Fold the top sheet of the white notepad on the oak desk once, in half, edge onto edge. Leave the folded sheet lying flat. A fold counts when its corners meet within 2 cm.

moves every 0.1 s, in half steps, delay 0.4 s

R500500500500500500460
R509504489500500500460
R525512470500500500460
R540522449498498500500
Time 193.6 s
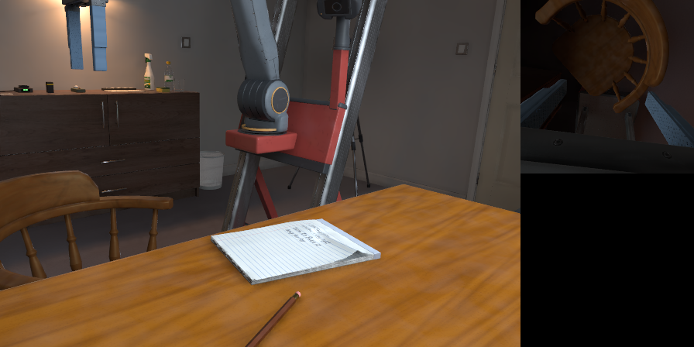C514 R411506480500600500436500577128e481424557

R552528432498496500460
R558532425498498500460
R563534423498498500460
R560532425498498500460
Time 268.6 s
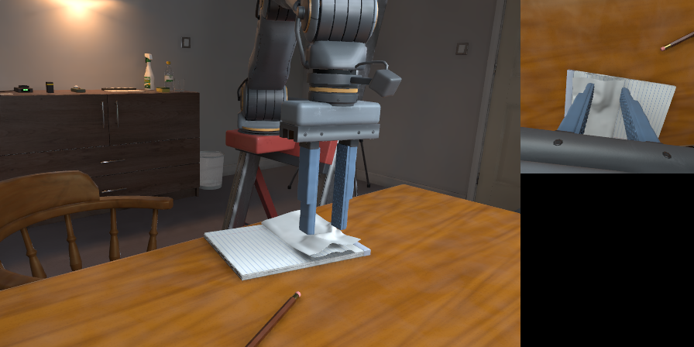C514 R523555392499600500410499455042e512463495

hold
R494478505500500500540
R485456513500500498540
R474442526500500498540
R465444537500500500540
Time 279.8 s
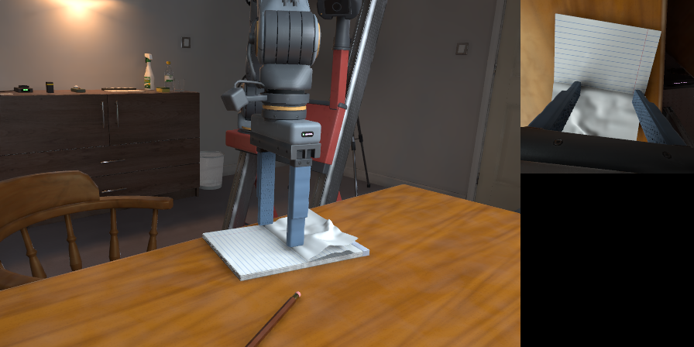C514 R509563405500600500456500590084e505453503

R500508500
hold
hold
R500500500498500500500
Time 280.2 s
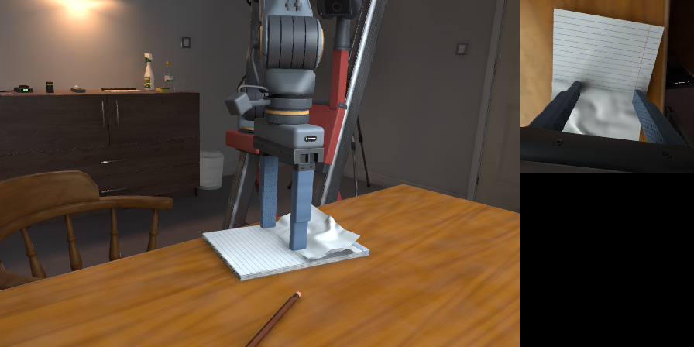C514 R510565405500600500456500590084e506453503

R500492500498498500500
R500476500498494500500
R500458500498484500540
R500444500500458500540
R498436500500430500540
R496432500500412502540
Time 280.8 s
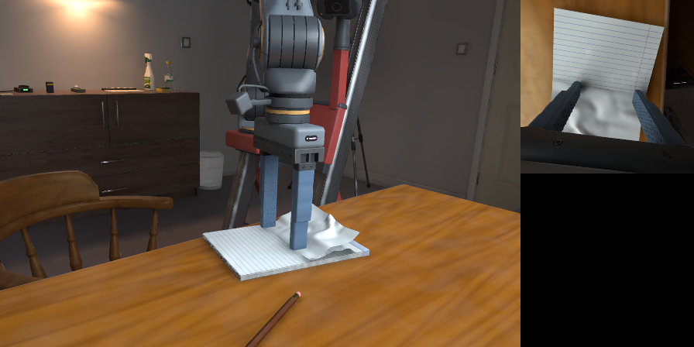C514 R510564405500600500455500589084e506453503

R496428500500400502540
R498434498500396502521
R498440498500398502500
R500452498502406502500
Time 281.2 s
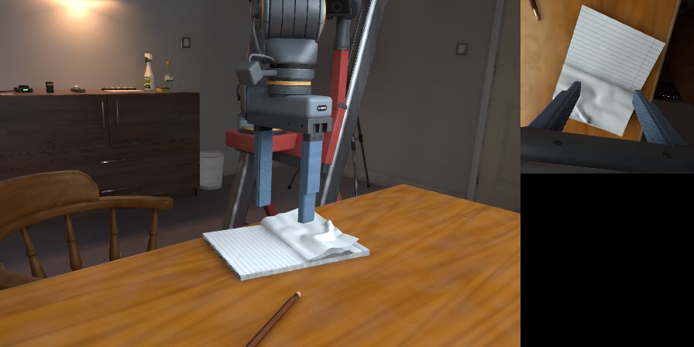C514 R509551405500600499424501565096e505448507

R498464498502418500500
R498476500500442500500
R500486500500466500500
hold
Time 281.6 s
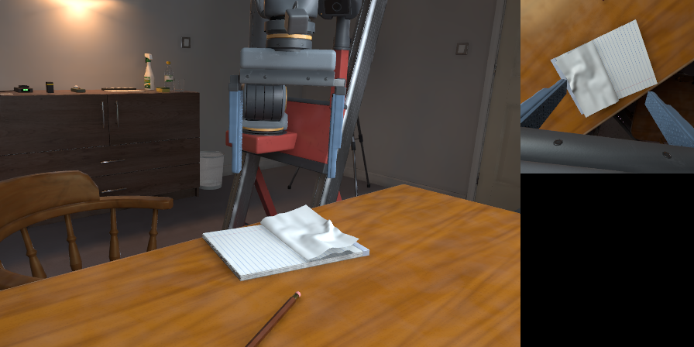C514 R509538405500600499400500502127e505446509

R500500500
R500500500500500500500
hold
R500502502500498500460
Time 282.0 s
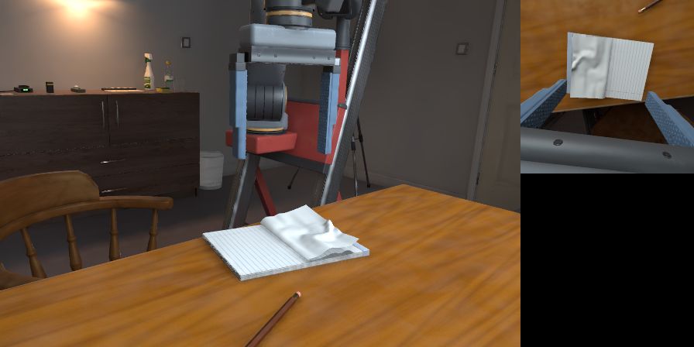C514 R509532404500600500410500456127e505446509

R503510508500486502460
R511520515500472502460
R516534525500456500500
R519546536500444500460
R523558540500438500460
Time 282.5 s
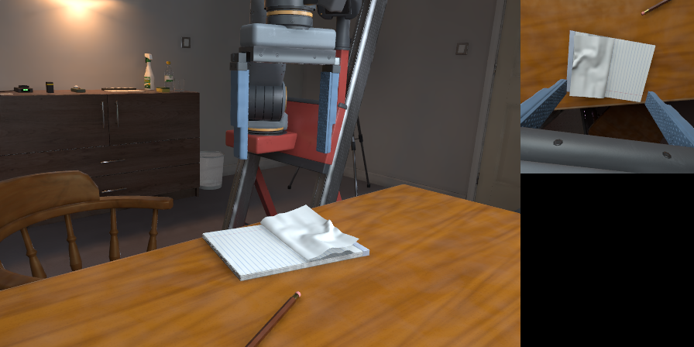C514 R509533405500600500413500451127e505446510

R523562540500438500460
R519558536500446500460
R516550527500456500460
R511536517500470500500
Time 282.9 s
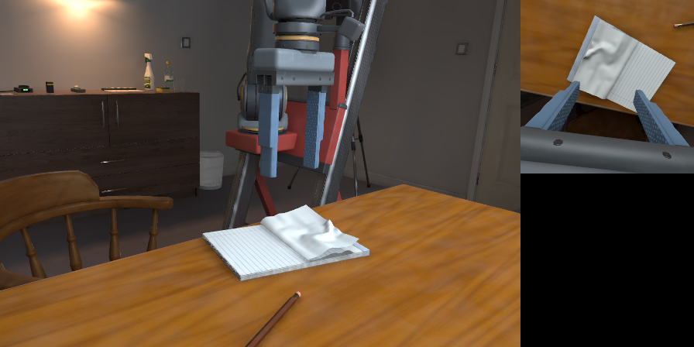C514 R514543412500600500439500421087e507443514

R507526513500482500467
R503512506
hold
hold
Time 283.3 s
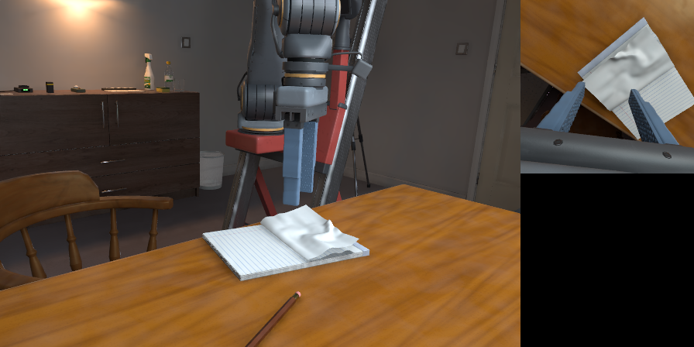C514 R517553418500600500467500406060e508441515

R500510500502500500500
R498520502
R500526502
R502526502
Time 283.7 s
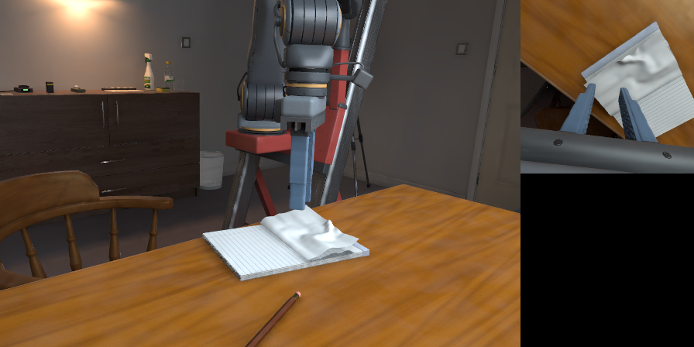C514 R517556419500600500471500404038e509441515

R502526502
R502520500
R502516500
R500514502
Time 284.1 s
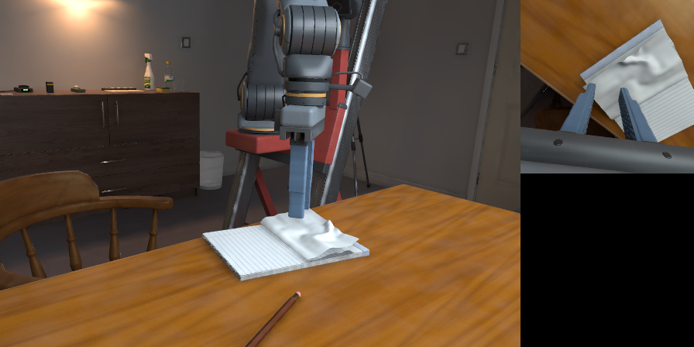C514 R518561420500600501471500404038e509443513

R500508502
R500504500500500500493
hold
R498504498500500500490
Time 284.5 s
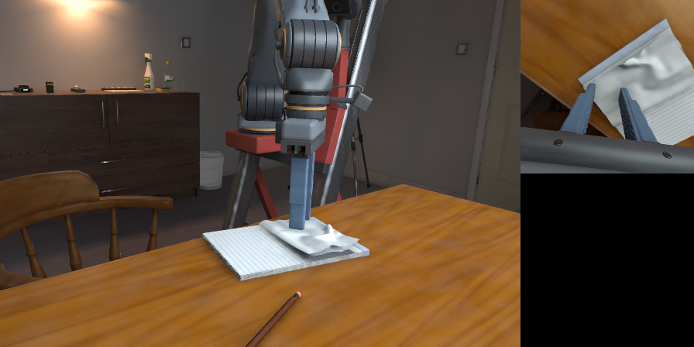C514 R518565420500600500471500404038e509444512

R498504496
R499504494500500500492
R499504494
R499504494
R499504494
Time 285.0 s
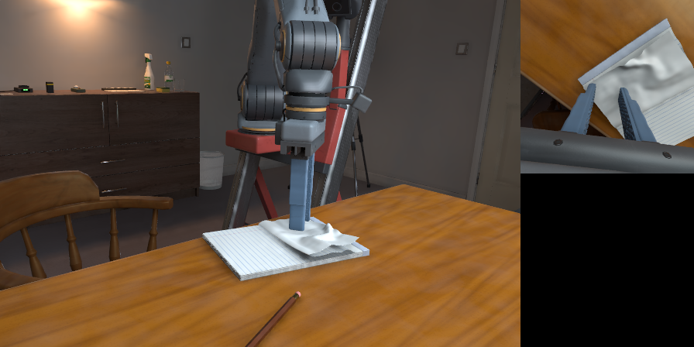C514 R518565419500600500472500404029e509444512

R498504496
R498504498
R498504498
hold
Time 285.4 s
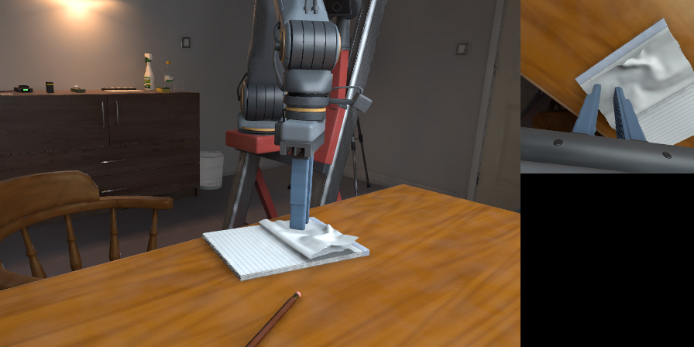C514 R518565418500600501471501404021e509445511

hold
R498496498
R498484498498500500509
R498464498498504500500
R496448496500510500539
R491434487500526500500
